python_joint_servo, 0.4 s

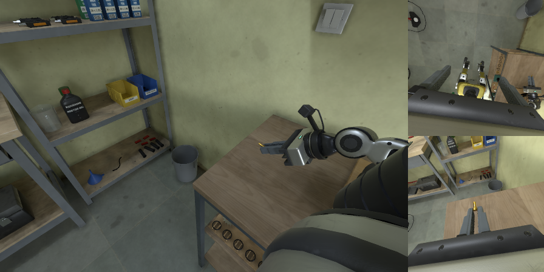R joints 100 139 -118 132 89 -28 -24, 290 -443 145, 79 11 -60, 14 -99 0, 9. L joints 135 12 -91 63 -52 115 -120, 402 49 509, 0 0 -100, 0 -100 0, 110. Torso joints 483. Base. Head -39 39. Camera 107 -53 507, 60 -49 -63, -63 -77 0
right.servo_j([1.753, 2.420, -2.068, 2.297, 1.554, -0.489, -0.420])
right.gripper.move(0.009)
left.servo_j([2.354, 0.201, -1.593, 1.103, -0.902, 2.008, -2.092])
left.gripper.move(0.110)
torso.move(0.483)
base.move(0.000, 0.000, 0.000)
head.move(-0.686, 0.681)

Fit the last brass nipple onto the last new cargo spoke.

right.servo_j([1.753, 2.425, -2.067, 2.298, 1.560, -0.490, -0.428])
right.gripper.move(0.000)
left.servo_j([2.356, 0.199, -1.592, 1.103, -0.902, 2.008, -2.090])
base.move(-0.001, 0.000, -0.081)
head.move(-0.684, 0.680)
